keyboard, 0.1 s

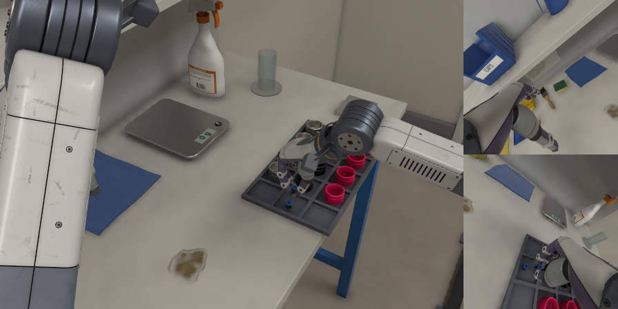R 113 662 692, 0 100 0, -71 0 70, 4, tips 15 36 124, 23 55 125, 7 55 126, -10 42 60, -22 40 54. L -205 341 395, 0 100 0, 84 0 -54, 96, tips 15 12 123, 21 -106 124, 4 -106 125, -13 -107 122, -28 -104 102. Camera 709, -1 64 77, 100 2 0

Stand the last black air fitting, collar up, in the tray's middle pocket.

R> f5 s1 x4
